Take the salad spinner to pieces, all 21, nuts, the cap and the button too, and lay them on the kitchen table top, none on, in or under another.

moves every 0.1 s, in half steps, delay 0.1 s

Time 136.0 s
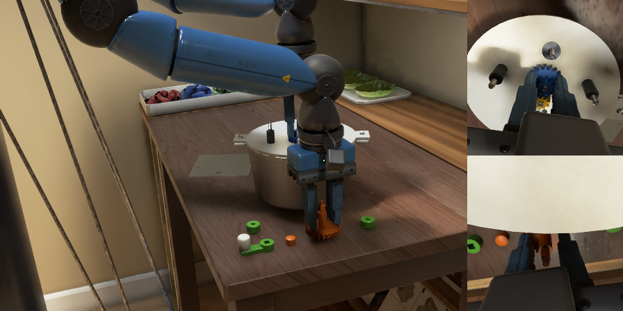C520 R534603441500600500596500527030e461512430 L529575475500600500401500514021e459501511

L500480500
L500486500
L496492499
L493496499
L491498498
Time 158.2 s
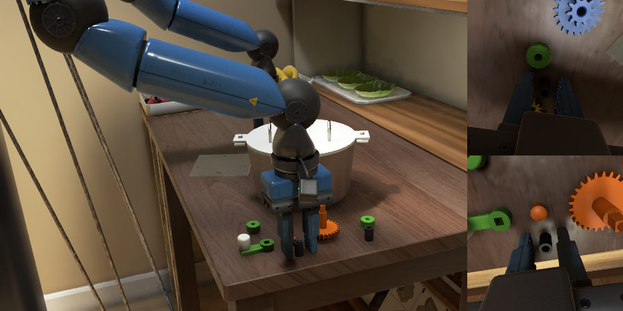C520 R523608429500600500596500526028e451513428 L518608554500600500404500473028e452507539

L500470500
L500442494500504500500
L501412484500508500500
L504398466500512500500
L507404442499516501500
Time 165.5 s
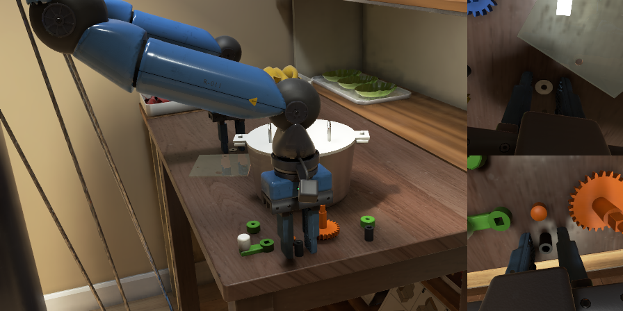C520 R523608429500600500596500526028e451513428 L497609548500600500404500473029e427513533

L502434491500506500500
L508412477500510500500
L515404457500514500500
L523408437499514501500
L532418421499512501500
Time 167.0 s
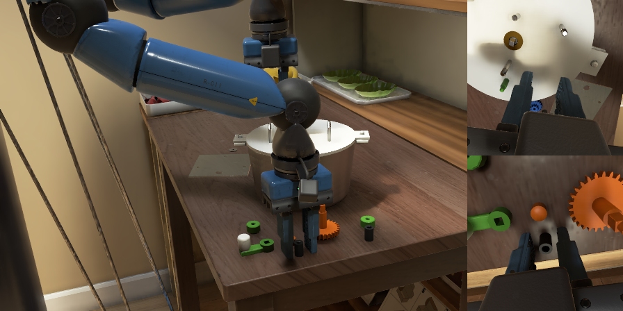C520 R523608429500600499596500526028e451513428 L521568484500600501400500507029e451506516

L533498411499510499500
L523498437499508499500
L513498465
L505498488
hold
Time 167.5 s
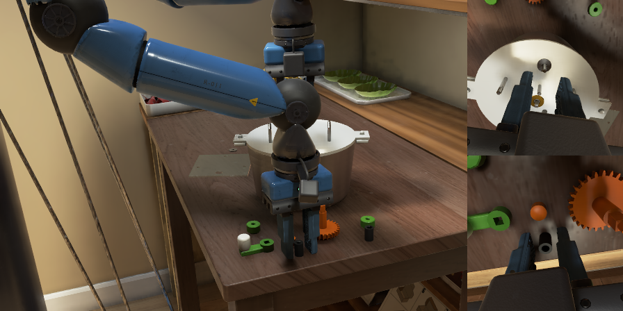C520 R523608429500600500596500526028e451513428 L528568466500600500401500514029e460500507

hold
hold
L500514500500502500500
L500528500
L499540501
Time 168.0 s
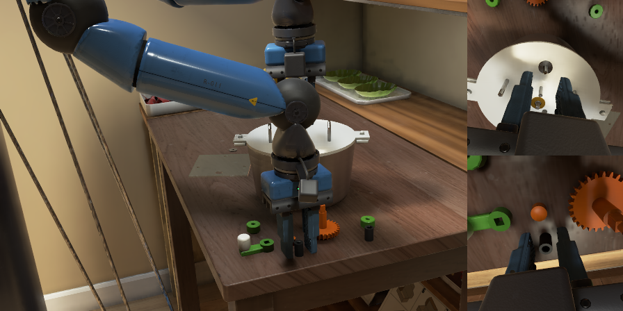C520 R523608429500600500596500526028e451513428 L528570466500600500401500515029e460500507

L500546500
L500538500
L500522500
hold
L499502499
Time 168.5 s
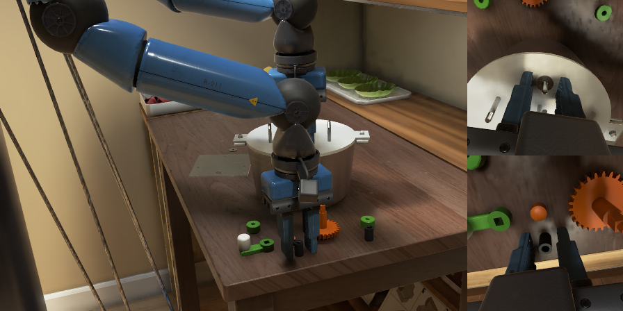C520 R523608429500600500596500526028e451513428 L528579466500600500401500515029e462498506

L497500500499500501471
hold
L500500500500500500500
hold
hold
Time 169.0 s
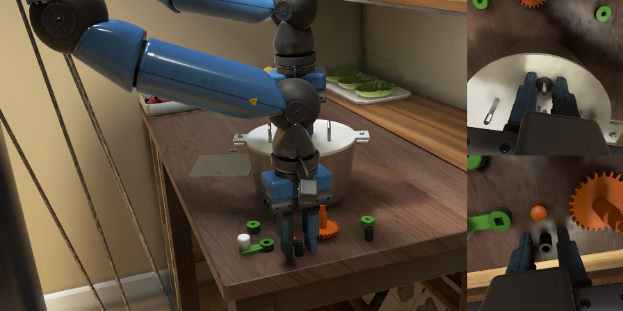C520 R523608429500600500596500526028e451513428 L527579466500600500401500515019e462498506

hold
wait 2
L500492500
L500482500
L500478500
L499476501
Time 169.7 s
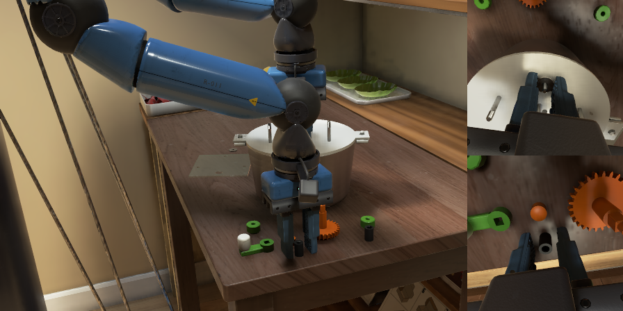C520 R523608429500600500596500526028e451513428 L527577466500600500401500515019e461499506

L500474500
L499474504
L494474527500496500500
L487478559500492500500
L478486592501488501500
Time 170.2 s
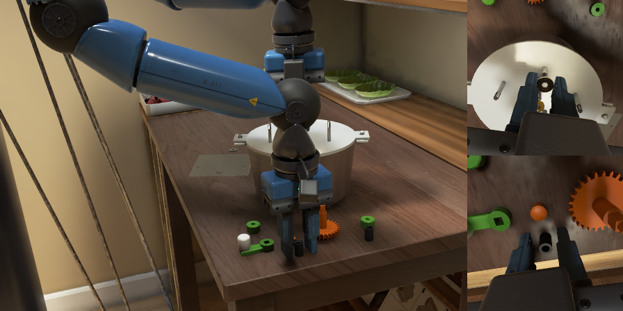C520 R523608429500600500596500526028e451513428 L527570470500600499401501513019e456503511

L471496617501486501500
L467506627500486500500
L469512629500486500500
L470516627501486501500
L470522624503484500500
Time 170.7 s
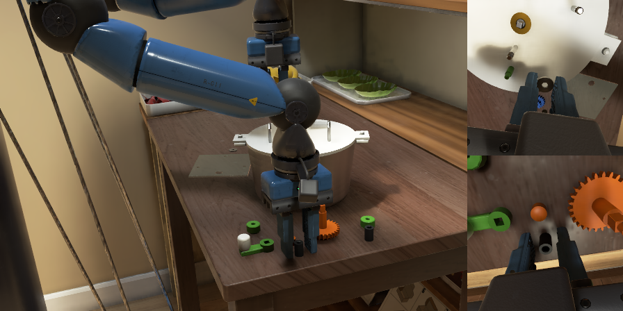C520 R522608429500600500596500526028e451513428 L519570502500600499400500500019e441510526

L471534623503484500500
L471544620501486501500
L472558613500486500500
L475574604501484499500
L480594587503484500500
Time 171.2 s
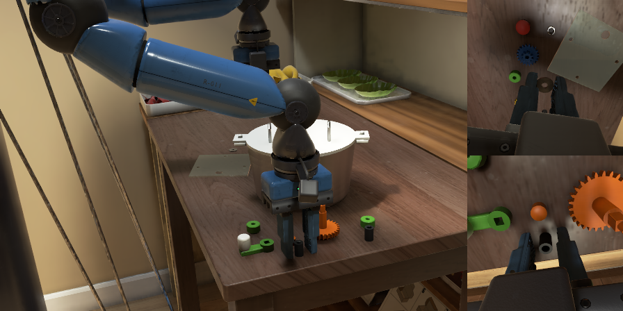C520 R523608429500600500596500526028e451513428 L511582535500600499401500485019e432512533

L484606564503486500500
L492598539501488499500
L497580519501490499500
L499552507
L499528501
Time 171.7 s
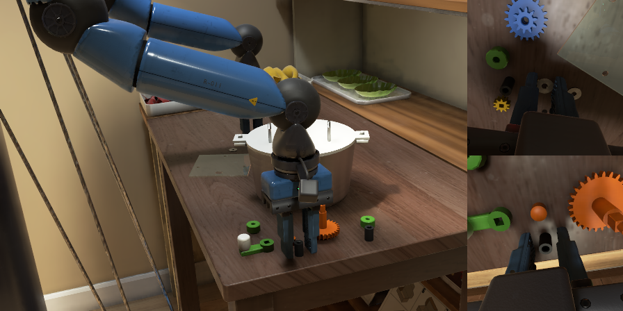C520 R523608429500600500596500526028e451513428 L508607547500600500404499474018e439511535

hold
L499502499
hold
hold
L500500500500500500515
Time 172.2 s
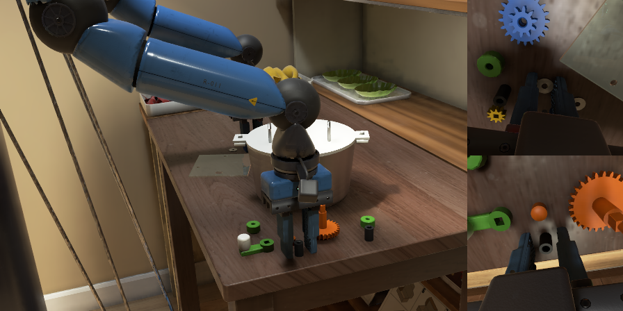C520 R523608429500600500596500526028e451513428 L508609547500600500404500474018e440511535

L500500500500500500510
hold
hold
hold
L499492501
L500480500500500500505
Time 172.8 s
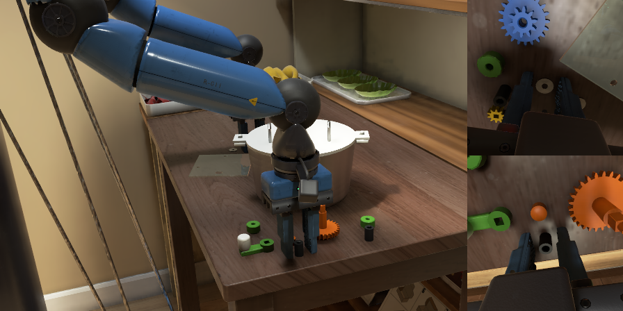C520 R523608429500600500596500526028e451513428 L508609547500600500404500474028e440511535

L501452496500504500500
L502424489500510500500
L507406474500514500500
L514400458500516500500
L520408440500516500500
